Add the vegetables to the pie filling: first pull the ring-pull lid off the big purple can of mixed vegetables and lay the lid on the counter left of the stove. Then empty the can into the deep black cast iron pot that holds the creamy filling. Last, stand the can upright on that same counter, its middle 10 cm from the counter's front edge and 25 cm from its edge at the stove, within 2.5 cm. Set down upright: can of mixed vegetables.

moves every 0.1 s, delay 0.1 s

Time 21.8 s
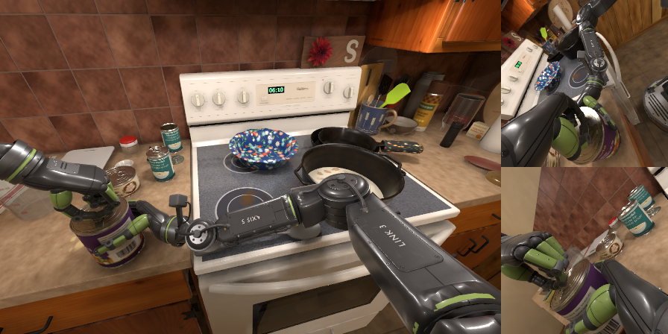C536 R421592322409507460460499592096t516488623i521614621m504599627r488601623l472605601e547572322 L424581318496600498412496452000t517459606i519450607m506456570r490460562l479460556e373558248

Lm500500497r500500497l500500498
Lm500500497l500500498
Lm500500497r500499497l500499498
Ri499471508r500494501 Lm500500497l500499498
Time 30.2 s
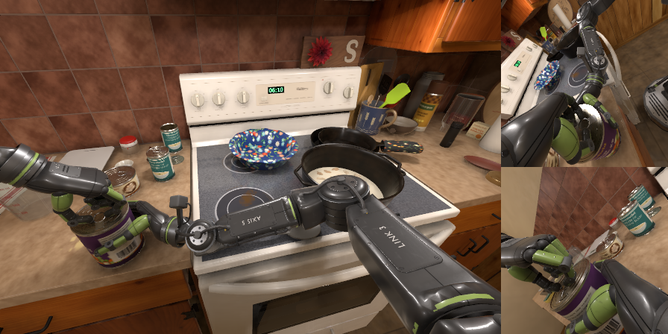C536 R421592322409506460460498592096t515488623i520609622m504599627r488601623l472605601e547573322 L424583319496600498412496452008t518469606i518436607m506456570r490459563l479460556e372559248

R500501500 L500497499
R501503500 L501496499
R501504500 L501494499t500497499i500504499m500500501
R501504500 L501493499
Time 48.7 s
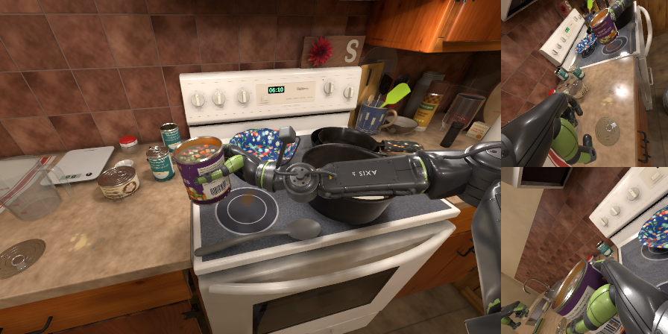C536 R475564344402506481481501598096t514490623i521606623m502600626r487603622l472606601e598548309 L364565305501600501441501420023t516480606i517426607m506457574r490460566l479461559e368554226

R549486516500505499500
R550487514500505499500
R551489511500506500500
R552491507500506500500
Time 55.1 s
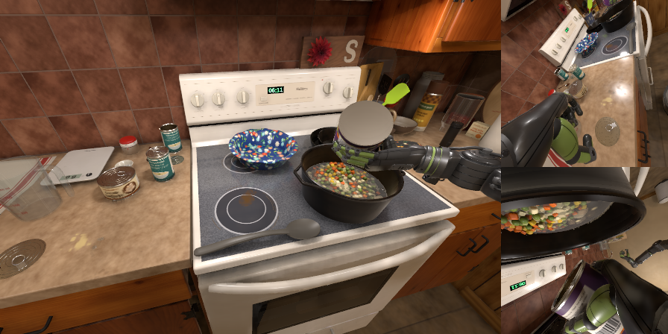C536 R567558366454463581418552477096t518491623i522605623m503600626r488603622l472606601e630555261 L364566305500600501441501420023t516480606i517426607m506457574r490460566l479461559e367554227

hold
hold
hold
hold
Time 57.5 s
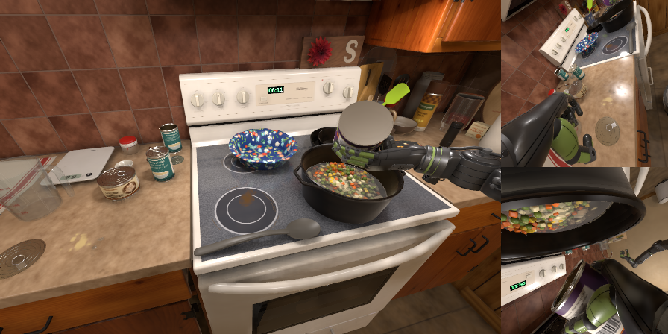C536 R567558366454463581418552477096t518491623i522605623m503600626r488603622l472606601e630555261 L364565305500600501441501420023t516480606i517426607m506457574r490460566l479461559e367554227

hold
hold
hold
hold
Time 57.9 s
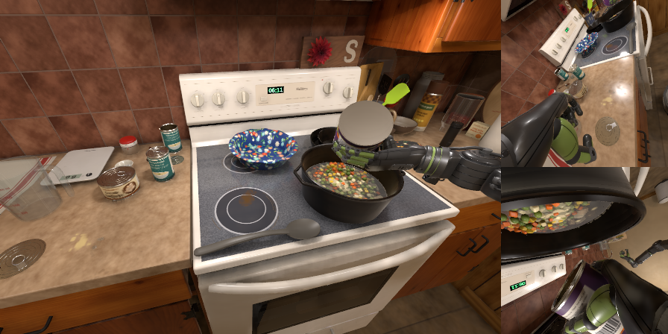C536 R567558366454463581418552477096t518491623i522605623m503600626r488603622l472606601e630555261 L364565305500600501441501420023t516480606i517426607m506457574r490460566l479461559e367554227

hold
hold
hold
hold
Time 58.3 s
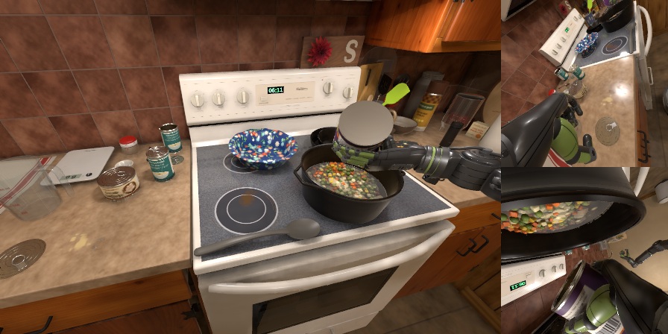C536 R567558366454463581418552477096t518491623i522605623m503600626r488603622l472606601e630555261 L364565305500600501441501420023t516480606i517426607m506457574r490460566l479461559e367554227

hold
hold
hold
hold
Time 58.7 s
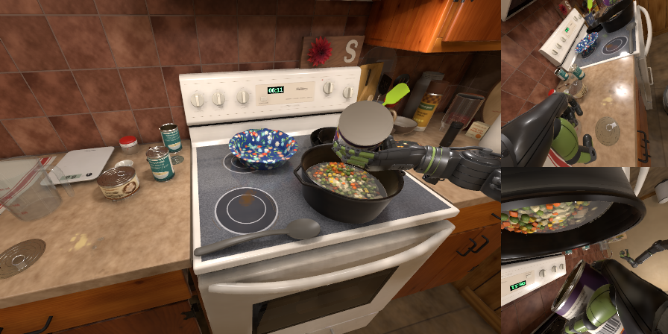C536 R567558366454463581418552477096t518491623i522605623m503600626r488603622l472606601e630555261 L364565305500600501441501420023t516480606i517426607m506457574r490460566l479461559e367554227

hold
hold
hold
hold
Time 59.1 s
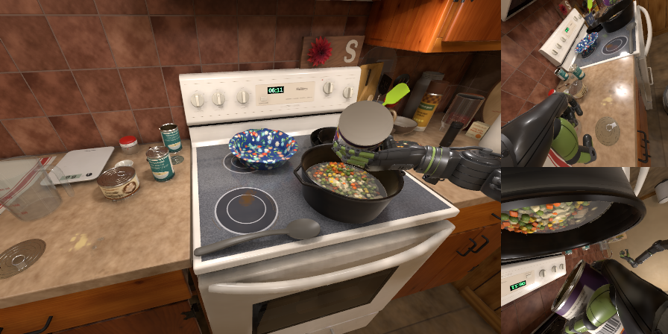C536 R567558366454463581418552477096t518491623i522605623m503600626r488603622l472606601e630555261 L364565305500600501441501420023t516480606i517426607m506457574r490460566l479461559e367554227

hold
hold
hold
hold
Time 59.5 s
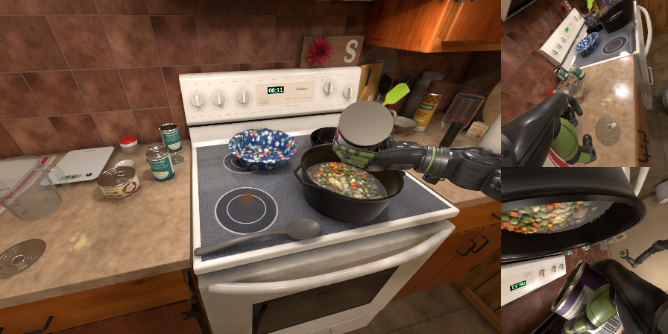C536 R567558366454463581418552477096t518491623i522605623m503600626r488603622l472606601e630555261 L364565305500600501441501420023t516480606i517426607m506457574r490460566l479461559e367554227

hold
hold
hold
hold
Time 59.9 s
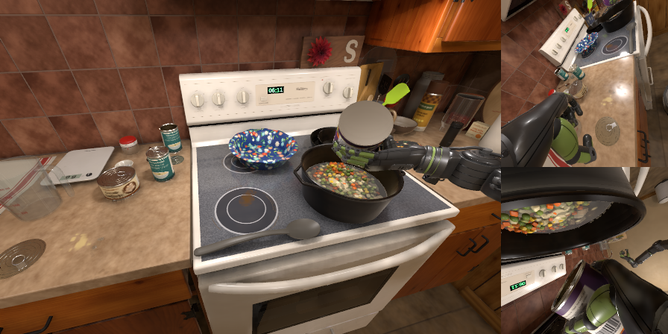C536 R567558366454463581418552477096t518491623i522605623m503600626r488603622l472606601e630555261 L364565305500600501441501420023t516480606i517426607m506457574r490460566l479461559e367554227

hold
hold
hold
hold
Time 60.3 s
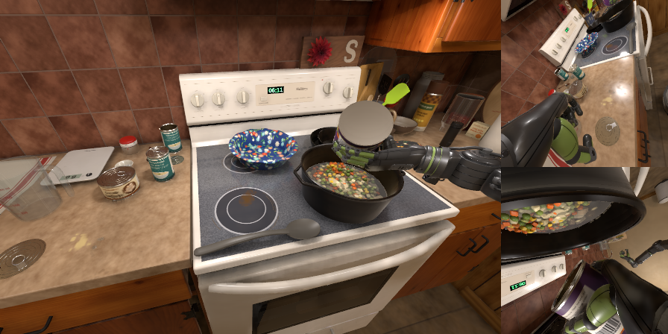C536 R567558366454463581418552477096t518491623i522605623m503600626r488603622l472606601e630555261 L364565305500600501441501420023t516480606i517426607m506457574r490460566l479461559e367554227

hold
hold
hold
hold
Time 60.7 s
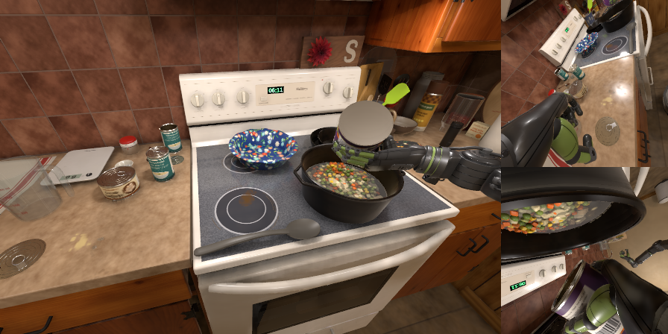C536 R567558366454463581418552477096t518491623i522605623m503600626r488603622l472606601e630555261 L364565305500600501441501420023t516480606i517426607m506457574r490460566l479461559e367554227

hold
hold
hold
hold
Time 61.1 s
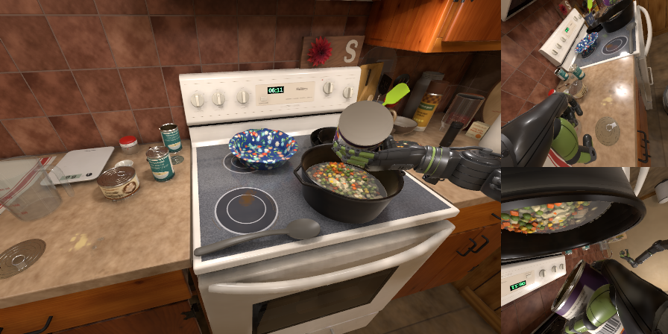C536 R567558366454463581418552477096t518491623i522605623m503600626r488603622l472606601e630555261 L364565305500600501441501420023t516480606i517426607m506457574r490460566l479461559e367554227

hold
hold
hold
hold
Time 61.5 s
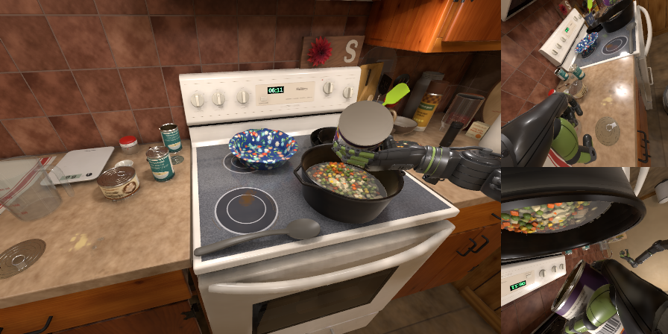C536 R567558366454463581418552477096t518491623i522605623m503600626r488603622l472606601e630555261 L364565305500600501441501420023t516480606i517426607m506457574r490460566l479461559e367554227

hold
hold
hold
hold
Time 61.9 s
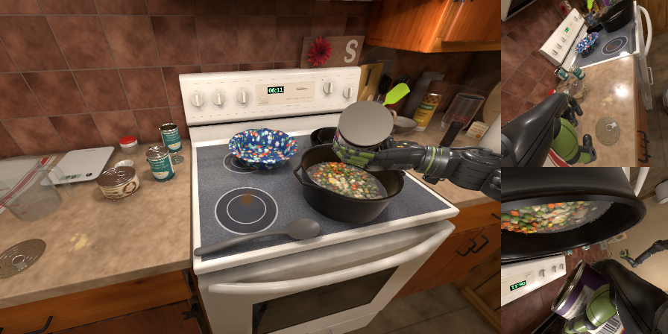C536 R567558366454463581418552477096t518491623i522605623m503600626r488603622l472606601e630555261 L364565305500600501441501420023t516480606i517426607m506457574r490460566l479461559e367554227

hold
hold
hold
hold
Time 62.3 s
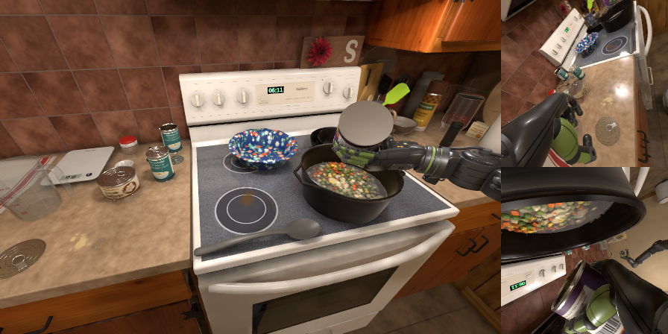C536 R567558366454463581418552477096t518491623i522605623m503600626r488603622l472606601e630555261 L364565305500600501441501420023t516480606i517426607m506457574r490460566l479461559e367554227

hold
hold
hold
hold
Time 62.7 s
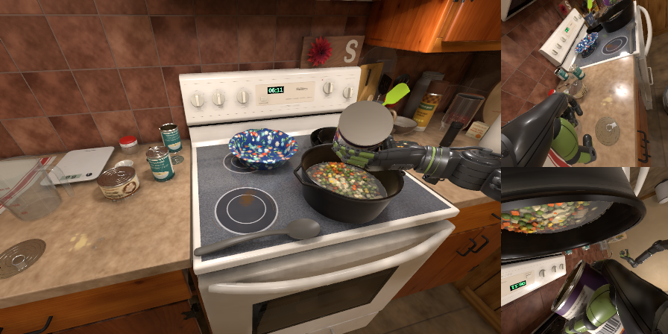C536 R567558366454463581418552477096t518491623i522605623m503600626r488603622l472606601e630555261 L364565305500600501441501420023t516480606i517426607m506457574r490460566l479461559e367554227

hold
hold
hold
hold
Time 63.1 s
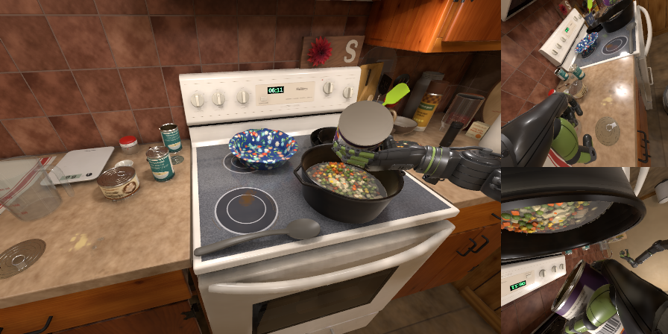C536 R567558366454463581418552477096t518491623i522605623m503600626r488603622l472606601e630555261 L364565305500600501441501420023t516480606i517426607m506457574r490460566l479461559e367554227

hold
hold
hold
hold
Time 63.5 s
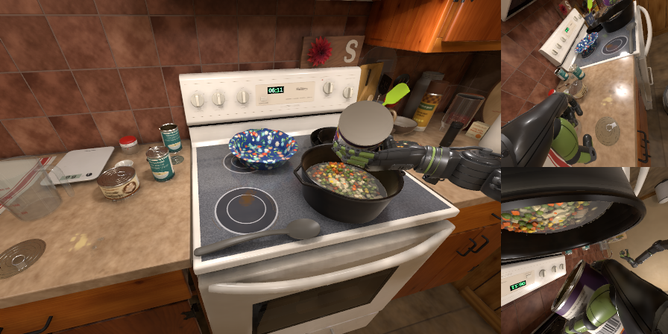C536 R567558366454463581418552477096t518491623i522605623m503600626r488603622l472606601e630555261 L364565305500600501441501420023t516480606i517426607m506457574r490460566l479461559e367554227

hold
hold
hold
hold
